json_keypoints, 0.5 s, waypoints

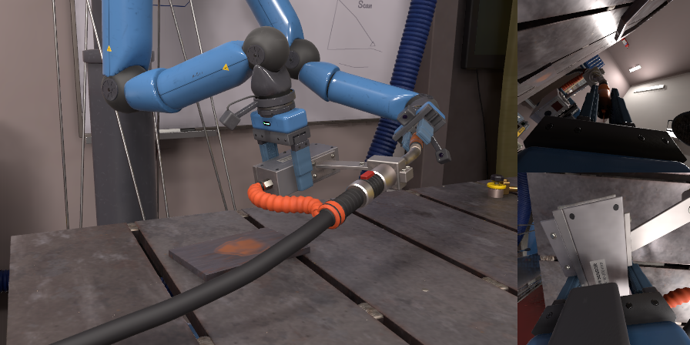R 381 -224 110, 14 18 -97, 86 -51 2, 71. L 579 -80 165, 6 -99 -14, 69 -6 73, 23. Camera 665 -1094 333, -36 91 -23, 93 37 1
{"right": {"points": [364.9, -246.0, 227.3, 342.5, -201.0, 109.4, 420.2, -247.4, 111.6]}, "left": {"points": [572.0, 39.0, 182.1, 593.8, -80.9, 180.2, 564.6, -78.2, 149.4]}}

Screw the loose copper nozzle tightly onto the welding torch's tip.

{"right": {"points": [361.8, -243.0, 233.5, 346.8, -202.9, 114.5, 416.2, -243.1, 119.3]}, "left": {"points": [568.5, 38.3, 181.7, 595.5, -84.3, 201.5, 558.1, -76.0, 127.0]}}
